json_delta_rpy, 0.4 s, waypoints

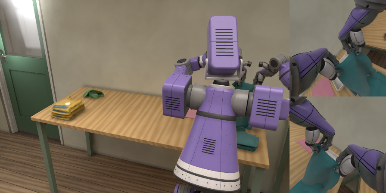R 501 -157 344, -6 21 -98, 96 28 0, 2, tips 15 42 122, 22 59 125, 4 59 125, -13 56 122. L 499 -66 355, 1 3 -100, -95 30 0, 5, tips 16 -42 122, 22 -62 125, 4 -62 124, -13 -58 122. Base. Camera -1004 -104 879, 84 37 -39, 40 -92 -1

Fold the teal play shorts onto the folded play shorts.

{"right": {"position": {"x": 11.3, "y": -5.2, "z": -2.6}, "rotation": {"roll": 2.7, "pitch": 0.8, "yaw": -2.1}, "grip": 0.00, "thumb": {"thumb_x": 1.5, "thumb_y": 11.8, "thumb_z": -4.9}, "index": {"index_x": -1.0, "index_y": -10.7, "index_z": -3.9}, "middle": {"middle_x": 0.1, "middle_y": -4.0, "middle_z": -1.7}, "ring": {"ring_x": 0.0, "ring_y": 1.5, "ring_z": 0.0}}, "left": {"position": {"x": 10.9, "y": -2.9, "z": 3.3}, "rotation": {"roll": 1.2, "pitch": -0.5, "yaw": 2.1}, "grip": 0.00, "thumb": {"thumb_x": 0.9, "thumb_y": -11.2, "thumb_z": -4.4}, "index": {"index_x": -1.0, "index_y": 10.6, "index_z": -3.4}, "middle": {"middle_x": -0.7, "middle_y": 3.5, "middle_z": -1.0}, "ring": {"ring_x": 0.0, "ring_y": 0.0, "ring_z": -0.5}}, "base": {"forward": -0.1, "left": -0.2, "turn_left": 0.0}}
